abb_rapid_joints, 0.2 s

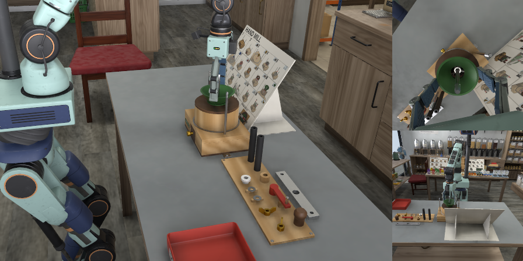R joints -6 33 -17 95 12 54 13, 546 -66 975, 0 0 -100, 49 87 0, 108. Torso joints 372. Base. Camera 146 -1240 1521, 24 84 -49, 97 -26 2
MoveAbsJ [-5.5,32.8,-17.5,94.7,11.6,54.3,13.5], vmax, fine, tool0;
g_MoveTo 108.2;
Set_torso [372.1];
Set_base [0.0,0.0,0.0];

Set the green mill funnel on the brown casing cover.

MoveAbsJ [-5.5,33.0,-17.4,94.8,11.7,54.0,13.4], vmax, fine, tool0;
g_MoveTo 98.4;
Set_base [-0.1,0.1,0.0];
